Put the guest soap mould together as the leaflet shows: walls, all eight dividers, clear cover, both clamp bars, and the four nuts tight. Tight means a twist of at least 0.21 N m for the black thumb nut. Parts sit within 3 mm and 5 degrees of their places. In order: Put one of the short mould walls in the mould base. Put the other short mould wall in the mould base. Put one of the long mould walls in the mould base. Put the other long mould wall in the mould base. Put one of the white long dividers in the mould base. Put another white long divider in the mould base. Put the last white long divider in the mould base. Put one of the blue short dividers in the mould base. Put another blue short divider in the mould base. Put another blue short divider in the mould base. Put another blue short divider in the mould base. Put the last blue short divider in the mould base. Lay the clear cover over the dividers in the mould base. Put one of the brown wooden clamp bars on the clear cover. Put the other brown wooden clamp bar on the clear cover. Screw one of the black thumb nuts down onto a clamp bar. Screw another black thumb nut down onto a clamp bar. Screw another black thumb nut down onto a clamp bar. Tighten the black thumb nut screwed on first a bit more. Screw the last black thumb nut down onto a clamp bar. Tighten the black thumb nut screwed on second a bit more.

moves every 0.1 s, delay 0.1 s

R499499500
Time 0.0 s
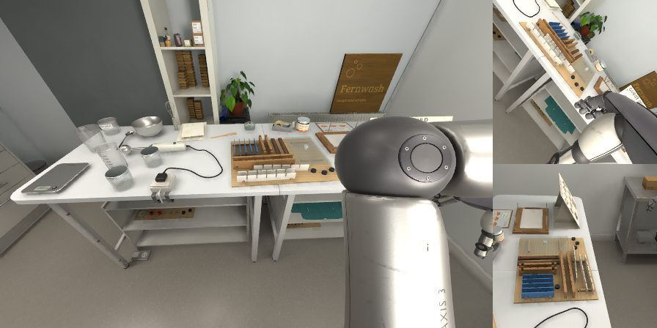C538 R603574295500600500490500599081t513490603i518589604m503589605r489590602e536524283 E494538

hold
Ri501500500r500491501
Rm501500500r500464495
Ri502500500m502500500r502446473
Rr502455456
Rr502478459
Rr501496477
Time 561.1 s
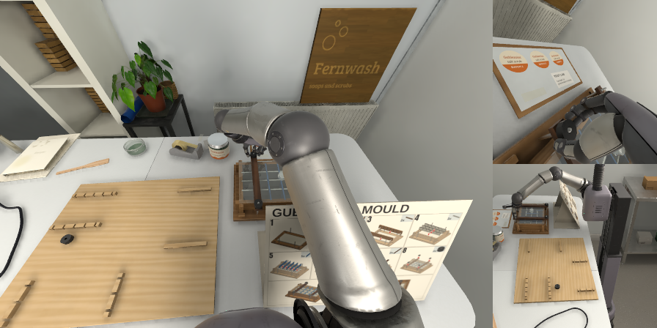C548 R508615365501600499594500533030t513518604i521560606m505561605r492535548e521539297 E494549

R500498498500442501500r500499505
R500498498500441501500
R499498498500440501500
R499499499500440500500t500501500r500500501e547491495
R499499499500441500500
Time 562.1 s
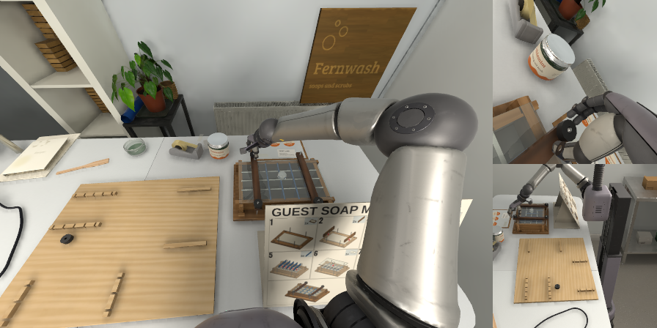C548 R507614365501600500463500593036t513515604i520564606m505564605r492533555e558533294 E494549

hold
hold
hold
Rt500503500i500495499m500497500
Rt500505500i500494499m500495500
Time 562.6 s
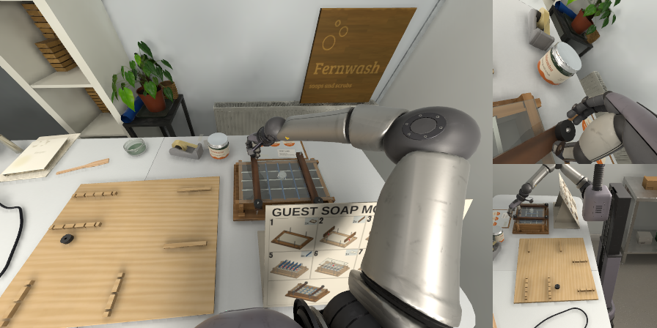C548 R507614365500600501453499588036t513515604i520564606m505564605r492533555e563537294 E494549

Ri500494500
Rt499504500i500496500m500495500
Rt499504500i500496500m500495500
Ri500495500m500495500
Rt500499500i500499500m500495500
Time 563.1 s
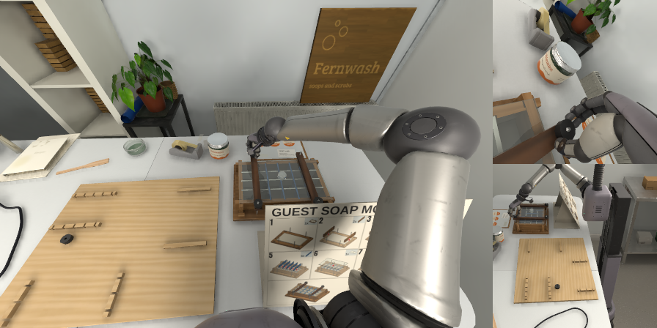C548 R507614365500600501453499588025t513520604i520557605m505558605r492533555e563537294 E494549

Rt501504499i499498499m500498499
Rt502517495i498493497m500494497r500501498
Rt503528490i498487496m500489495r500500497
R499499498500501500500t503530488i498486495m499487494
R499499499500507500500i498485495m499486494r500500498
R498499499500514500500r500500498
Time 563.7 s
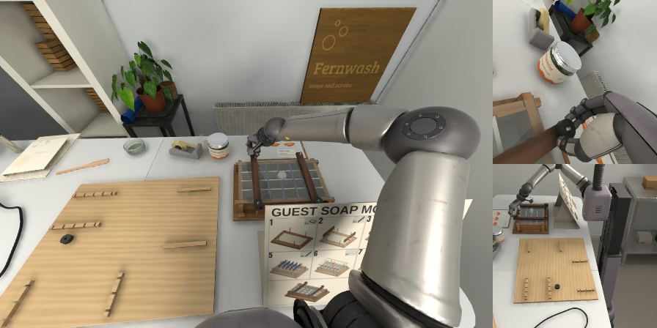C548 R507614365500600501453499588019t512524604i520555605m505554605r492534552e563537294 E494549

R498499499500526499500i498484495r500500498e460474494
R498499499500536499500r500500498
R499499499500548499500e436475492
R499499499500558500500t505528488r500500498
R499499499500564500500
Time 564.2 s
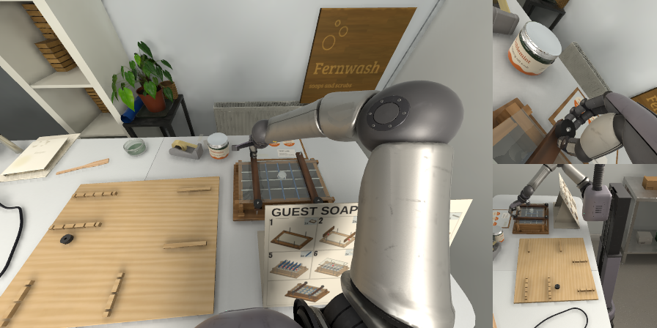C548 R507614365501600500499500600018t511524604i520555605m505554605r492534550e547528292 E494549

R500499499501567500500e446511505
R499499499500567499500r500501499
R499499499500567499500
R499499499500561500500
R499499499500553500500
